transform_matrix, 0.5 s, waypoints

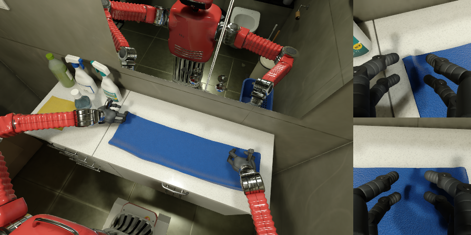R 624 -448 82, 70 5 -71, 8 -100 1, 36, tips 18 -27 147, 18 26 147, -18 26 147, -18 -26 147. L 648 193 80, 65 -22 -72, -32 -95 -1, 38, tips 18 27 147, 18 -27 147, -18 -27 147, -18 27 147. Camera 257 -206 922, 48 11 -87, 32 -95 5
right matrix: 0.709 0.079 0.701 0.624 0.063 -0.997 0.049 -0.448 0.703 0.009 -0.712 0.082; gripper: 0.036; thumb: 0.018 -0.027 0.147; index: 0.018 0.026 0.147; middle: -0.018 0.026 0.147; ring: -0.018 -0.026 0.147
left matrix: 0.685 -0.322 0.654 0.648 -0.237 -0.947 -0.218 0.193 0.689 -0.005 -0.725 0.080; gripper: 0.038; thumb: 0.018 0.027 0.147; index: 0.018 -0.027 0.147; middle: -0.018 -0.027 0.147; ring: -0.018 0.027 0.147

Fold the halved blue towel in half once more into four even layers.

right matrix: 0.706 0.215 0.675 0.585 0.158 -0.977 0.146 -0.261 0.691 0.004 -0.723 0.079; gripper: 0.037; thumb: 0.018 -0.026 0.147; ring: -0.018 -0.025 0.147
left matrix: 0.571 -0.640 0.513 0.652 -0.477 -0.768 -0.428 0.205 0.668 0.000 -0.744 0.075; gripper: 0.039
